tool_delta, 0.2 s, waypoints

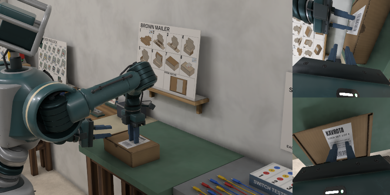R -67 692 1636, 0 100 0, 58 0 -82, 26. L -175 665 1665, 91 10 41, -10 99 -4, 24. Base. Camera 768, -1 30 95, 100 2 0

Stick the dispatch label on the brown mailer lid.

R474501483500499499500 L450493509500494499513 B500500500
